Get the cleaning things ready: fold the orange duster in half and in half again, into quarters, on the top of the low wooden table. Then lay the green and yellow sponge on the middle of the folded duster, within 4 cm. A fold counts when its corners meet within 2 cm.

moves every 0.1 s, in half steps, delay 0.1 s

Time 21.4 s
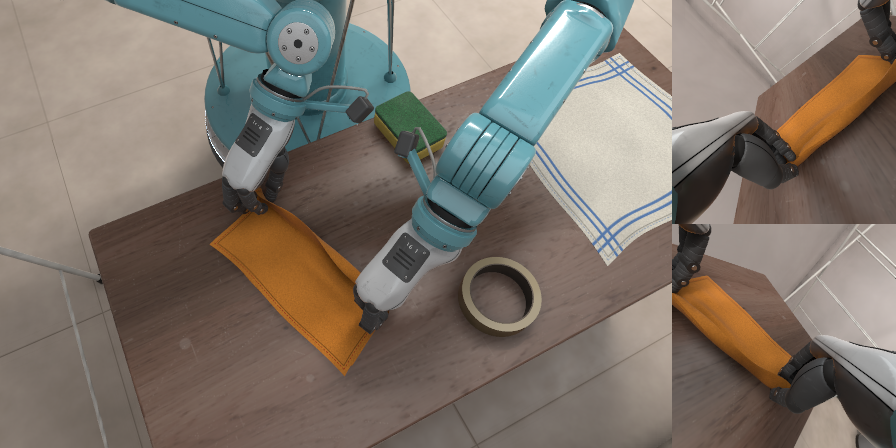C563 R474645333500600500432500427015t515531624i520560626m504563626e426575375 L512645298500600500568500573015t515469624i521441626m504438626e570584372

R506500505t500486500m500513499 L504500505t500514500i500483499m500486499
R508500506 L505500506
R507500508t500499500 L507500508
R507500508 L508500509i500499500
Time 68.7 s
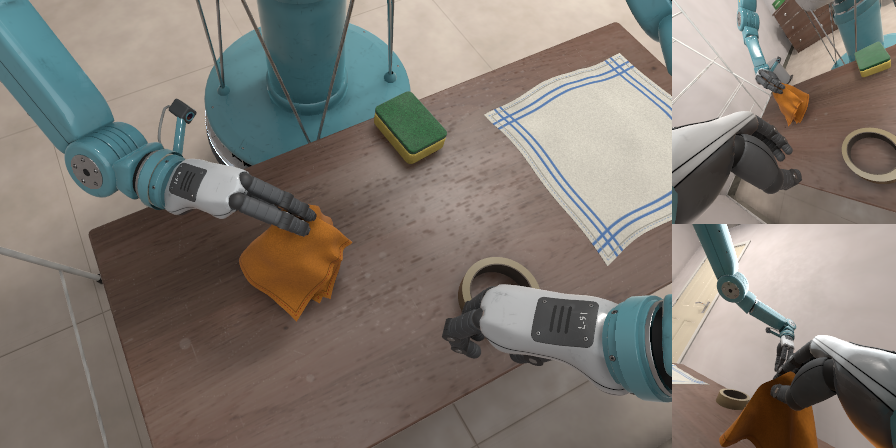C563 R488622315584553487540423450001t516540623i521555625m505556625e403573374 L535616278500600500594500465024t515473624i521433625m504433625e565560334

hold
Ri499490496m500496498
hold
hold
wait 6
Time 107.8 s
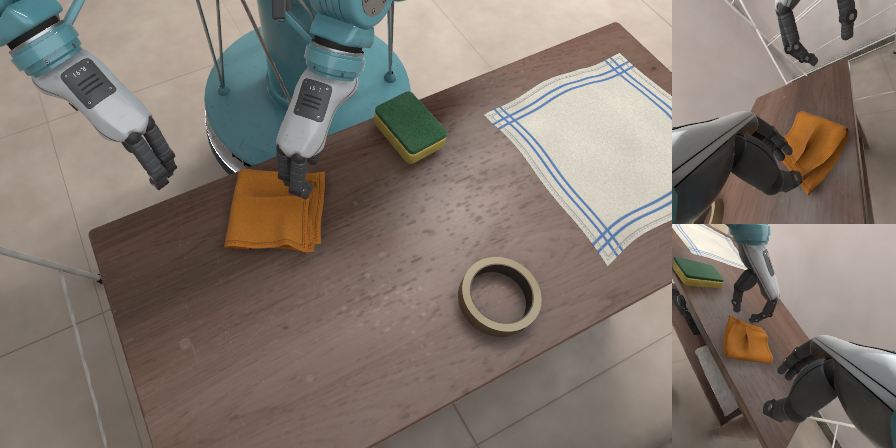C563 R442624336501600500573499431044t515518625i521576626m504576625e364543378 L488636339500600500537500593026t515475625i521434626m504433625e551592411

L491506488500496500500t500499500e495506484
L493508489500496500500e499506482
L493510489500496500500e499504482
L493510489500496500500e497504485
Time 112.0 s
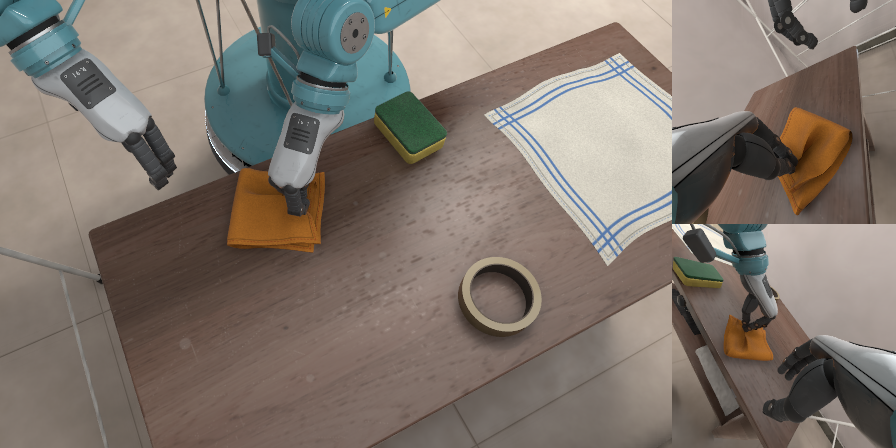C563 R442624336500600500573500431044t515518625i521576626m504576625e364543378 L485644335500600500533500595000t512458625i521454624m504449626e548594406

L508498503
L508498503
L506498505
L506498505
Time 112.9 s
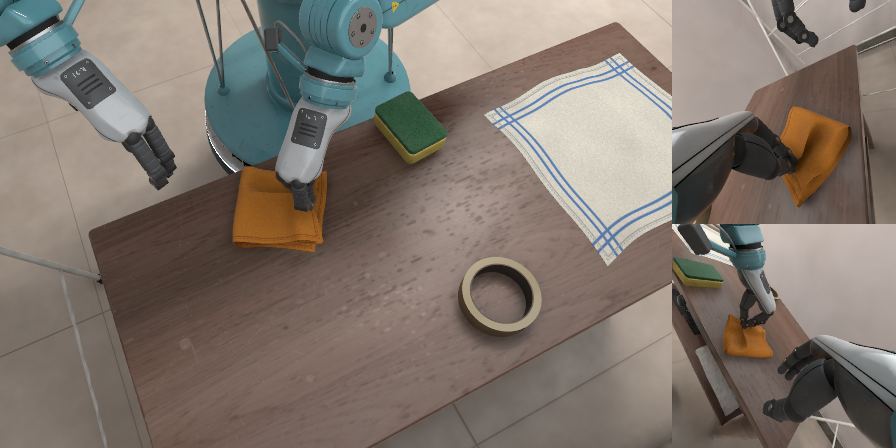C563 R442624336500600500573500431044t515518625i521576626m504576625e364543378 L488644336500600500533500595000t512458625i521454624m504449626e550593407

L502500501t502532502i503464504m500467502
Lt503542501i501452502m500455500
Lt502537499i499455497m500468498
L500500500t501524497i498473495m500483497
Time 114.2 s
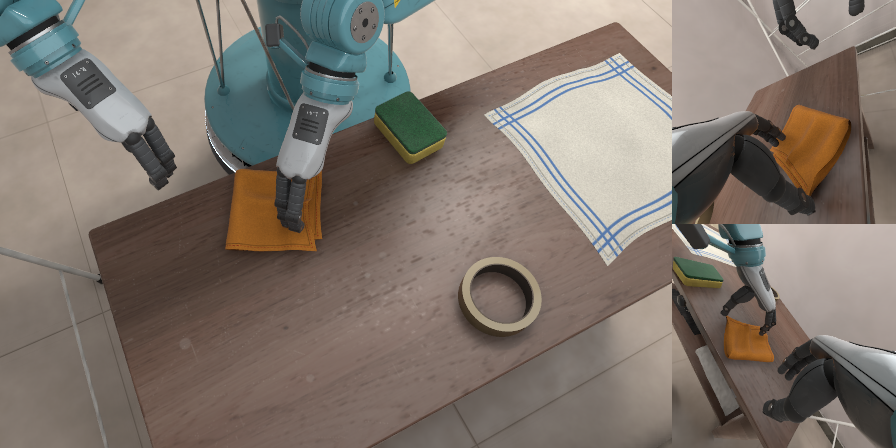C563 R442624336500600500573500431044t515518625i521576626m504576625e364543378 L488643337500600500533500595089t515505624i521402625m504401625e551593408

L504472505
L509466507500502500500
L522464514500510500500
L533468520500518500500
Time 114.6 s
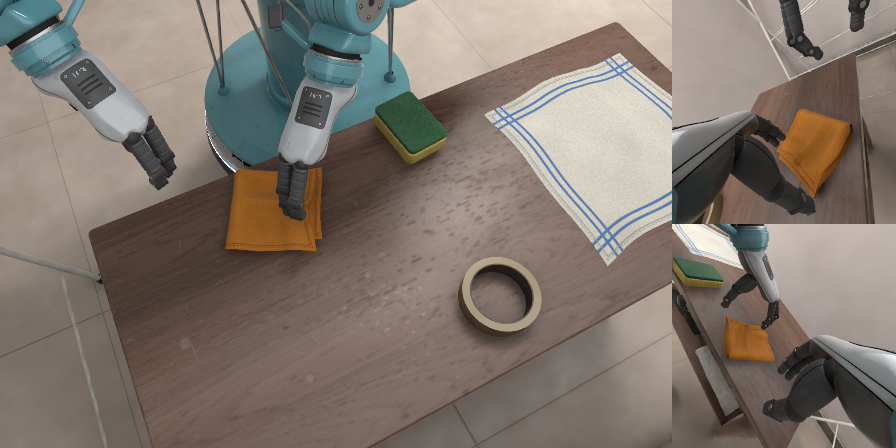C563 R442624336500600500573500431044t515518625i521576626m504576625e364543378 L490636338500600500534500594089t515505624i521402625m504401625e552592409

L539472525502524501500
L541476529502524501500
L544482531500526500500
L544490534500528500500
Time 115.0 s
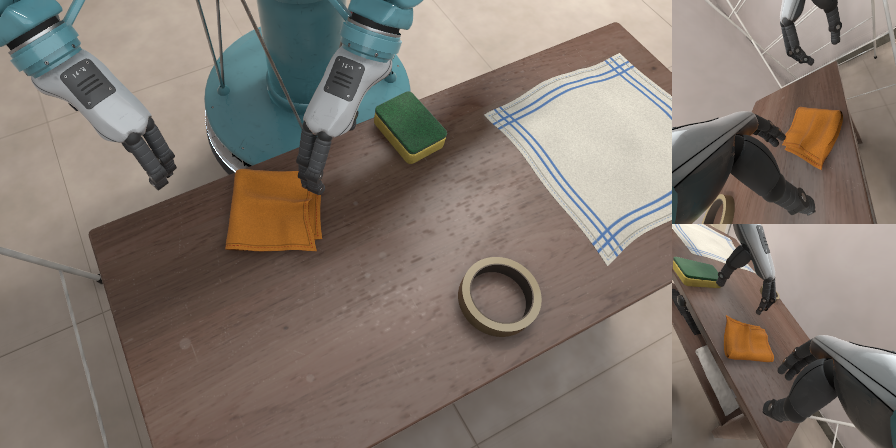C563 R442624336500600500573500431044t515518625i521576626m504576625e364543378 L498631344499600500549500587089t515505624i521402625m504401625e567586409

L546494533500528500500
L546498533501526498500
L546500535501526498500
L546498535500526500500
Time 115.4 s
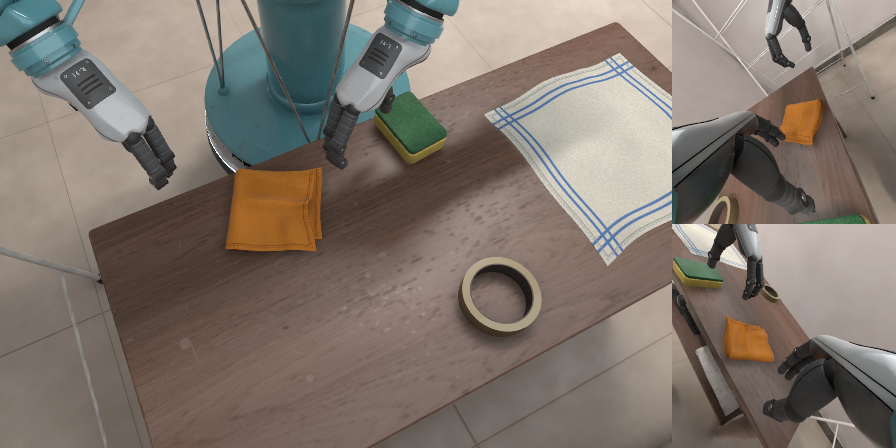C563 R442624336500600500573500431044t515518625i521576626m504576625e364543378 L508630351500600500566500575089t515505624i521402625m504401625e584573407

L546498535500526500500
L544498534500526500500
L541500532500524500500
L533500526500520500500
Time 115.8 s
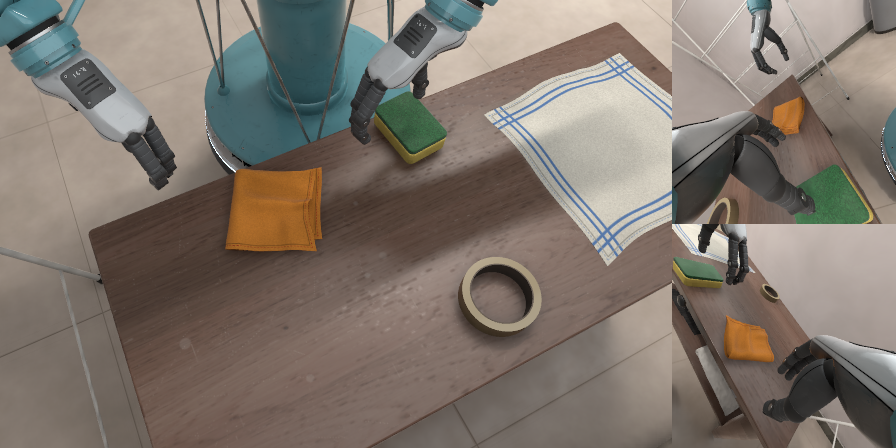C563 R442624336500600500573500431044t515518625i521576626m504576625e364543378 L517629359500600500579500561088t515505624i521402625m504401625e596556402

L519500515
L506500505501504498500
hold
hold
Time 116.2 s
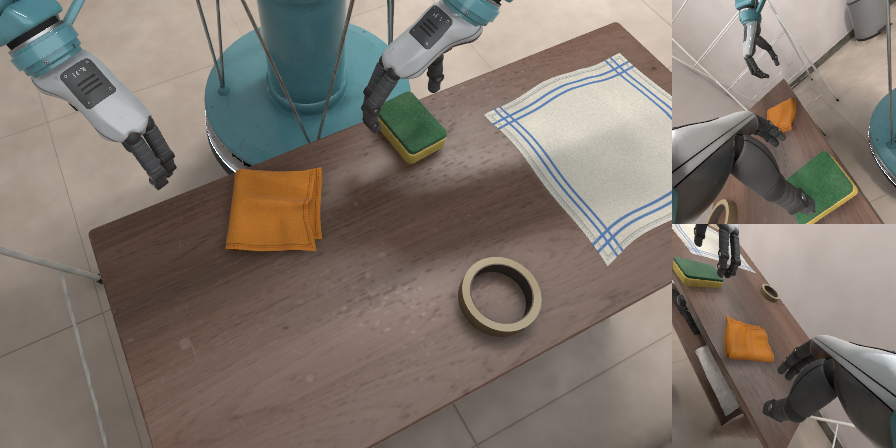C563 R442624336500600500573500431044t515518625i521576626m504576625e364543378 L520629361500600500583500555088t515505624i521402625m504401625e600548399

L511516506500502500500
L521534512502504501500
L526552512502504501500
L523560510500504500500
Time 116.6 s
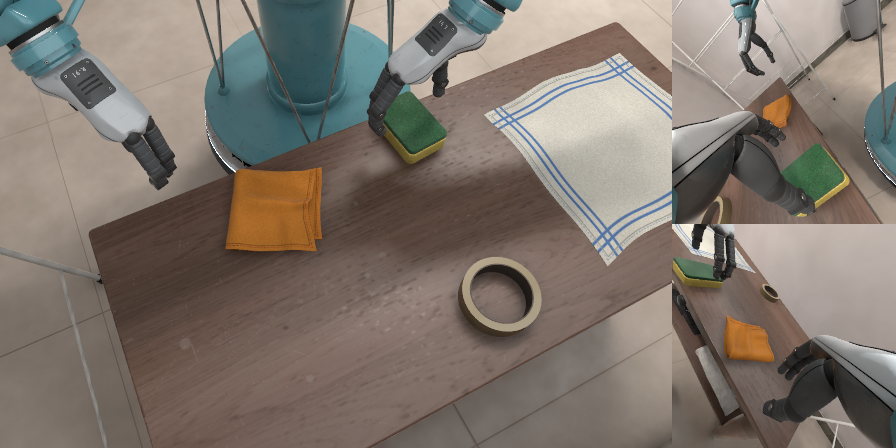C563 R442624336500600500573500431044t515518625i521576626m504576625e364543378 L523634363500600501584500554088t515505624i521402625m504401625e601547399

L514554508
L505538504
L500520500
hold
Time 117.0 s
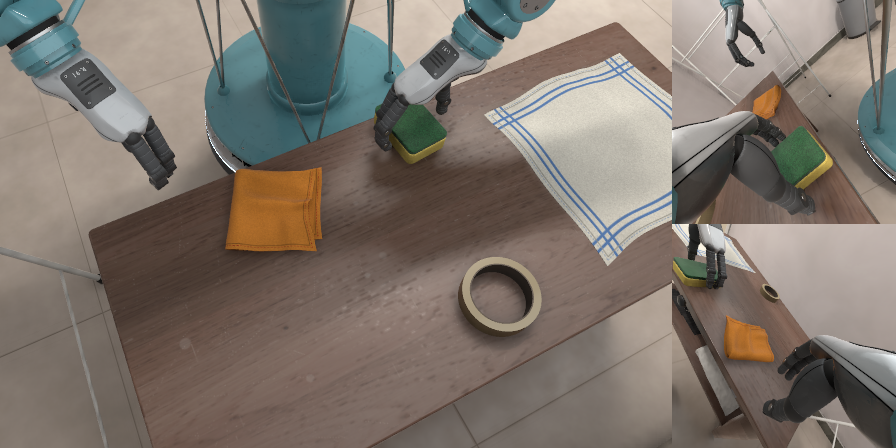C563 R442624336500600500573500431044t515518625i521576626m504576625e364543378 L526644364500600500585500553088t515505624i521402625m504401625e599551400

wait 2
Lt500494500i500507500m500506500
Lt500488500i500512500m500511500
Lt500488500i500513500m500512500
Lt500489500i500513500m500512500
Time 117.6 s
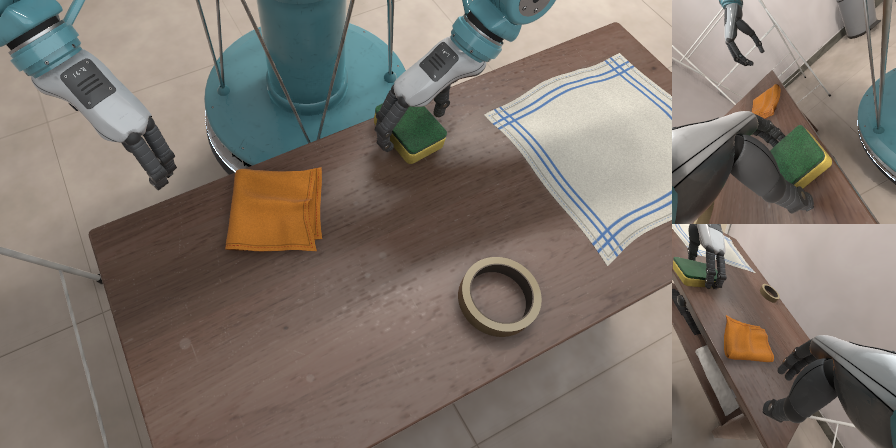C563 R442624336500600500573500431044t515518625i521576626m504576625e364543378 L526644364500600501585500553076t515499625i521408625m504407625e599552400

Lt500489500i500513500m500512500
Lt500489500i500512500m500512500
Lt500489500i500510500m500512500
Lt500498500i500502500m500501500
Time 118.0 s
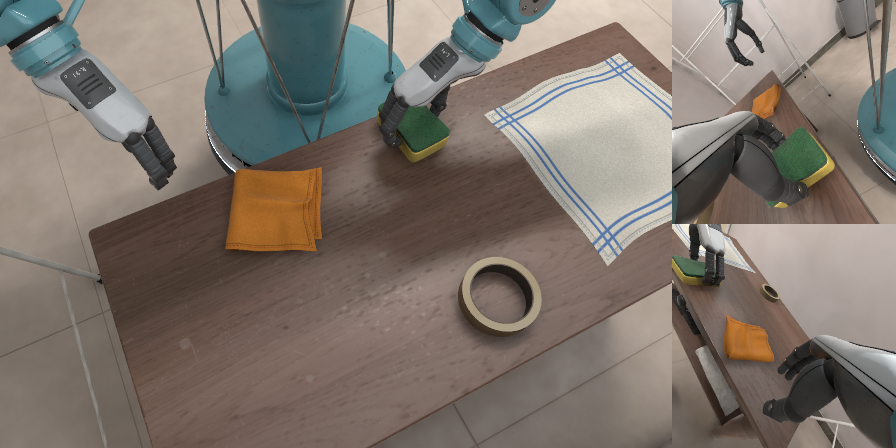C563 R442624336500600500573500431044t515518625i521576626m504576625e364543378 L526644364500600501585500553053t515489625i521422625m504421626e599552399

Lt500493499i500504499m500502499
Lt500491499i500505499m500502499
hold
Lt501491499i500505499m500504499
Li500505499m500504499
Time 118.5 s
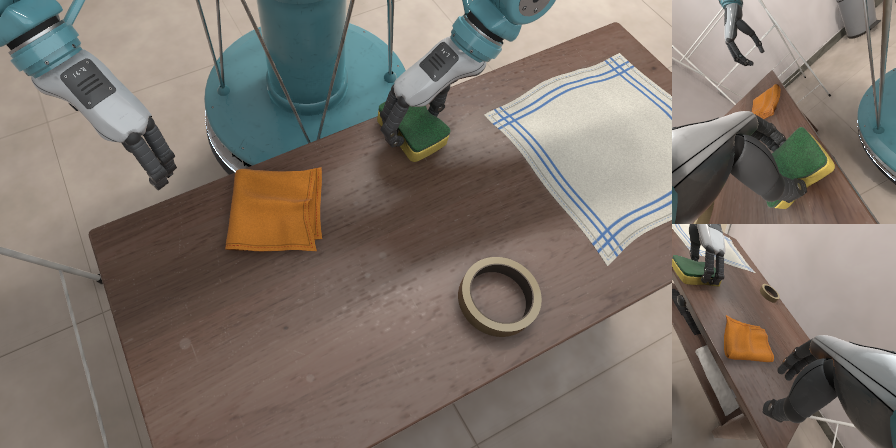C563 R442624336500600500573500431044t515518625i521576626m504576625e364543378 L526644364500600501585500553047t515486624i521426625m504423625e599552399

Lt501492499i500505499
hold
L500496500i499505500m500504500
L500478500t500492500
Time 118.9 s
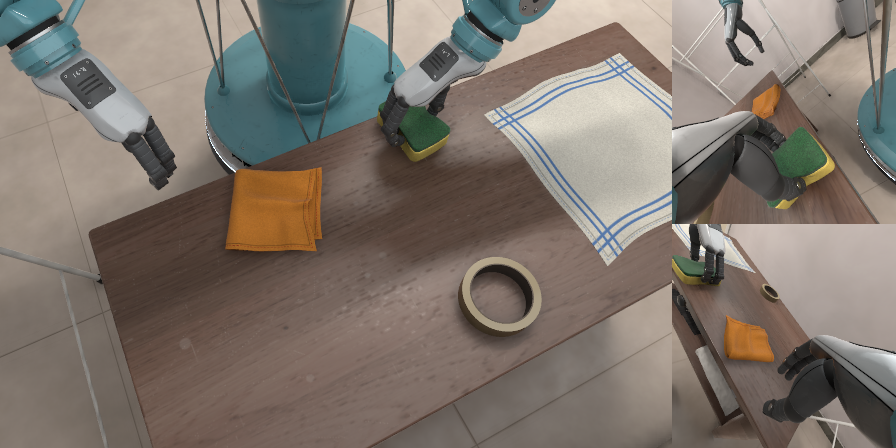C563 R442624336500600500573500431044t515518625i521576626m504576625e364543378 L526644364500600501585500553044t516484624i521427625m504424625e599552399

L498456499
L489442491500494500500t500491499i500506499m500504499
L475442480498486499500m500505499
L458462465498476499500t500491499i500506499
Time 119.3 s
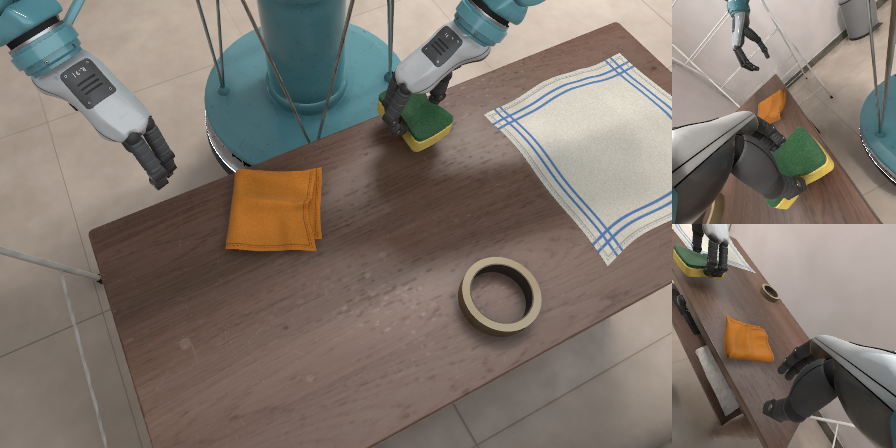C563 R442624336500600500573500431044t515518625i521576626m504576625e364543378 L525636363500600501584500554042t516484625i521428625m504425626e600548399

L447484454500470500500e459580527
L440496451499466502500e444598527
L438498449499464502500i500505499
L438498449500464500500
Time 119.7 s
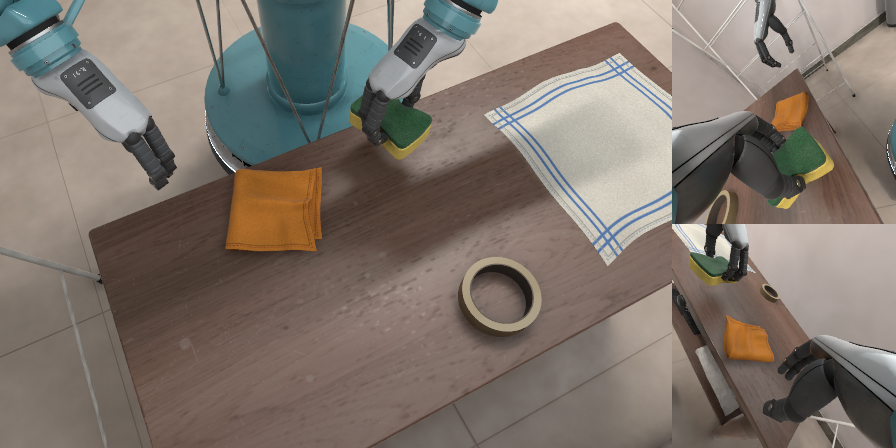C563 R442624336500600500573500431044t515518625i521576626m504576625e364543378 L515631355500600500571500570039t516482624i521429625m504427625e593562405

L438498449500464500500i500506499m500504499
L437498451500464500500t500491499
L437498451500466500500
L438498449500466500500
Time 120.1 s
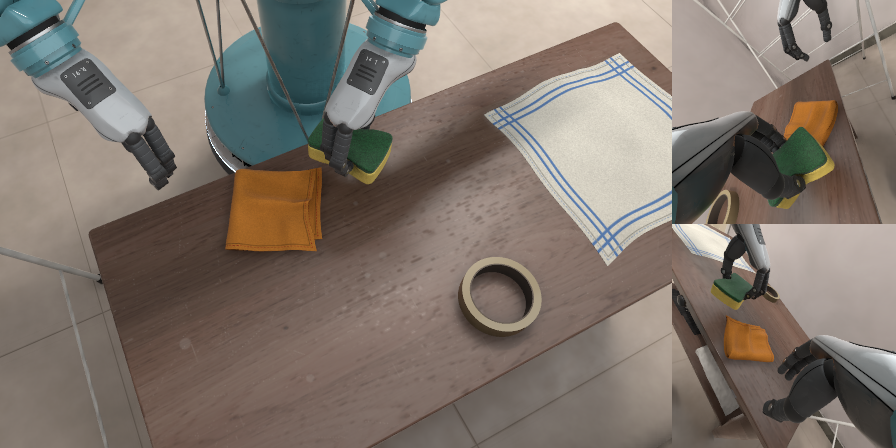C563 R442624336500600500573500431044t515518625i521576626m504576625e364543378 L501631344500600500550500587039t516482624i521430625m504427625e572583408

L438498449499464502500
L438498449499464502500m501504499e403542465
L440500451498466499500e424532441
R500500500 L446510456498468499500e440522434
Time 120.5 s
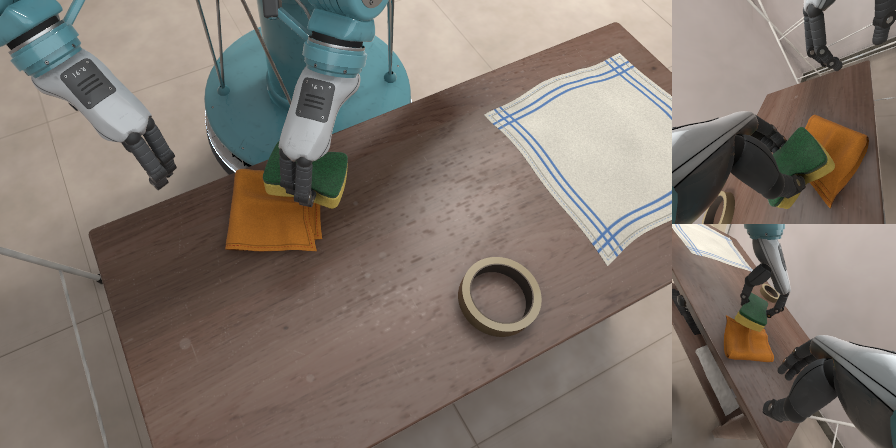C563 R442624336500600500573500431044t515518625i521576626m504576625e364543378 L488630333500600500526500597038t516482624i521430625m504427625e549595404

L453520463500472500500e455512440
L470532477500482500500e484504452
L486536489e508500466
L498526496e513498483
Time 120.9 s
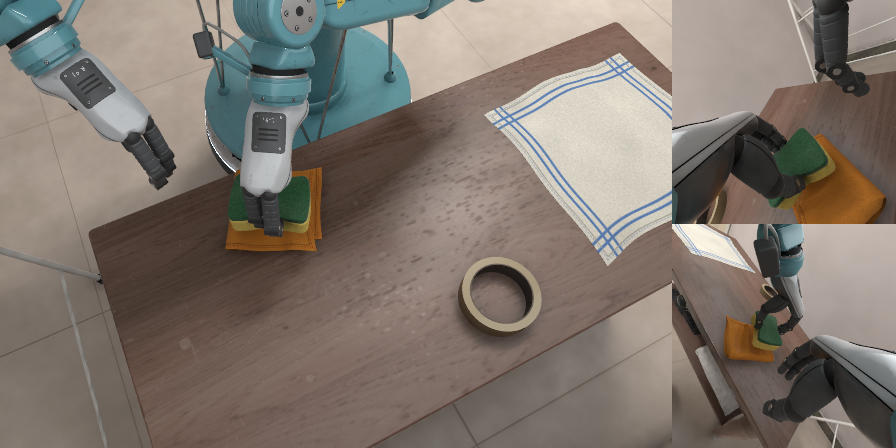C563 R442624336500600500573500431044t515518625i521576626m504576625e364543378 L478634325500600500507500600038t516482624i521430625m504427625e539598392

Le509498495
hold
hold
L500504500
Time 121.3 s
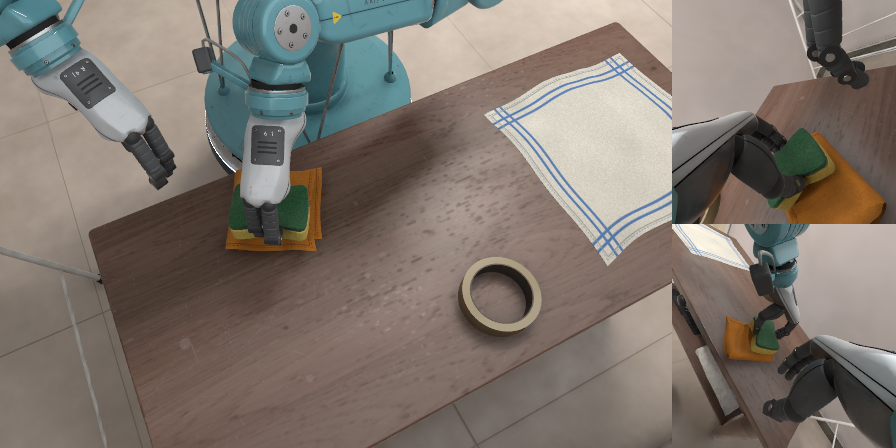C563 R442624336500600500573500431044t515518625i521576626m504576625e364543378 L478638325500600500506500600038t516482624i521430625m504427625e541597389

L500506500
L500508503
L501508506
L499506507
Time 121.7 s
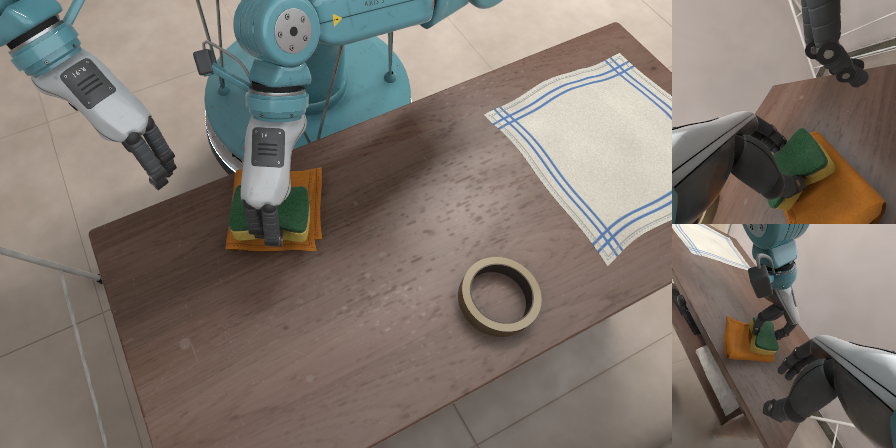C563 R442624336500600500573500431044t515518625i521576626m504576625e364543378 L478639325500600500506500600038t516482624i521430625m504427625e541597389

L499506507
L499508507
L501508508
L499506507
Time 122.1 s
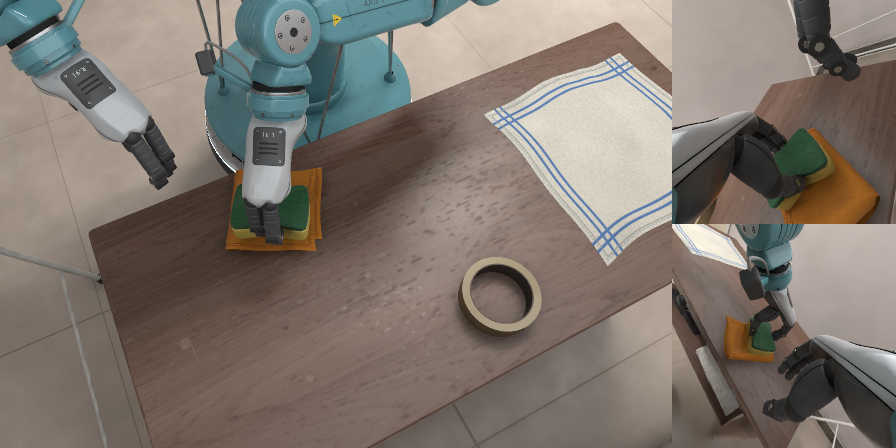C563 R442624336500600500573500431044t515518625i521576626m504576625e364543378 L478640326500600500506500600038t516482624i521430625m504427625e541597391

L501506506
hold
hold
hold
